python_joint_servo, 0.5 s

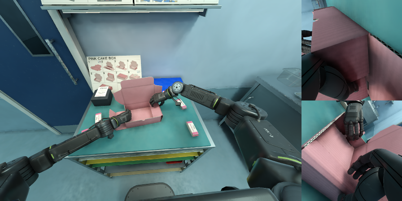R joints 66 37 -78 78 106 -49 -70, 576 -87 938, 23 13 -96, -3 99 12, 37, tips 13 14 104, 18 64 105, 3 64 105, -11 64 102, -23 66 91. L joints 35 47 -66 108 6 -27 -19, 544 118 899, 84 12 -53, -12 99 2, 0, tips 9 -34 103, 17 -44 105, 5 -43 106, -11 -43 101, -23 -42 91. Torso joints 780. Base. Head -5 46. Camera 130 -9 1452, 69 -6 -72, -9 -100 0
right.servo_j([1.160, 0.638, -1.365, 1.359, 1.856, -0.861, -1.222])
right.gripper.move(0.037)
right.move_thumb(0.013, 0.014, 0.104)
right.move_index(0.018, 0.064, 0.105)
right.move_middle(0.003, 0.064, 0.105)
right.move_ring(-0.011, 0.064, 0.102)
right.move_little(-0.023, 0.066, 0.091)
left.servo_j([0.613, 0.829, -1.153, 1.886, 0.099, -0.476, -0.324])
left.gripper.move(0.000)
left.move_thumb(0.009, -0.034, 0.103)
left.move_index(0.017, -0.044, 0.105)
left.move_middle(0.005, -0.043, 0.106)
left.move_ring(-0.011, -0.043, 0.101)
left.move_little(-0.023, -0.042, 0.091)
torso.move(0.780)
base.move(0.000, 0.000, 0.000)
head.move(-0.089, 0.804)

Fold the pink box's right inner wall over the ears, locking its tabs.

right.servo_j([1.343, 0.295, -1.510, 0.705, 2.160, -1.413, -1.215])
right.gripper.move(0.038)
right.move_thumb(0.013, 0.013, 0.104)
right.move_index(0.018, 0.066, 0.105)
right.move_middle(0.003, 0.066, 0.105)
right.move_ring(-0.011, 0.067, 0.102)
right.move_little(-0.023, 0.068, 0.091)
left.servo_j([0.585, 0.816, -1.135, 1.851, 0.052, -0.436, -0.321])
left.move_thumb(0.018, -0.070, 0.079)
left.move_index(0.016, -0.024, 0.094)
left.move_middle(0.004, -0.031, 0.099)
left.move_ring(-0.010, -0.040, 0.100)
head.move(-0.092, 0.803)
